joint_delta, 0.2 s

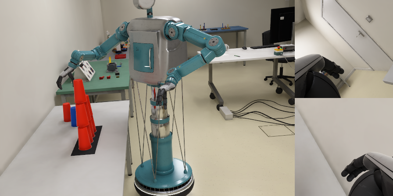R joints 29 51 -30 102 30 -74 49, 507 -373 300, 0 0 -100, 95 -32 0, 73, tips 15 3 125, 21 90 126, 4 90 125. L joints -1 79 -42 125 -25 -66 112, 401 435 292, 45 21 -87, -78 -37 -50, 96, tips 15 12 123, 21 -106 124, 4 -106 125. Torso joints 453. Base. Camera 1474 1516 826, -64 -71 -30, -72 69 -7

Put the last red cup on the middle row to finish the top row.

R439530522455498580505501t500499500i500499500m500500500 L500500500500500500499500 B500500500
